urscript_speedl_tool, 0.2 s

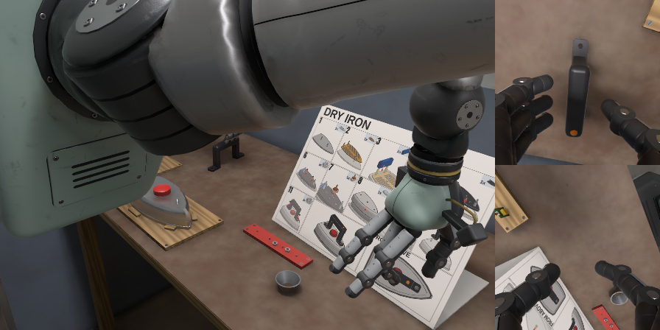R 221 373 448, 0 100 0, -97 0 -26, 36, tips 0 -28 145, 23 102 130, 0 26 146, -23 102 129. L -80 448 1166, 0 100 0, -79 0 61, 50, tips 0 34 145, 23 -33 147, 0 -34 147, -23 -33 147. Base. Camera 550, 0 43 90, 100 1 0

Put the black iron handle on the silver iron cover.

speedl(in_tool([0.000, 0.000, 0.000, 0.00, 0.00, 0.00]), a=5) # right
rq_move(181) # right
set_thumb([0.000, 0.000, 0.000]) # right
set_index([0.000, 0.000, 0.000]) # right
set_middle([0.000, 0.000, 0.000]) # right
set_ring([0.000, 0.000, 0.000]) # right
speedl(in_tool([0.000, 0.001, 0.085, 0.00, -0.02, 0.00]), a=5) # left
rq_move(154) # left
set_thumb([0.000, 0.000, 0.000]) # left
set_index([0.000, 0.000, 0.000]) # left
set_middle([0.000, 0.000, 0.000]) # left
set_ring([0.000, 0.000, 0.000]) # left
set_base([0.000, 0.000, 0.00])
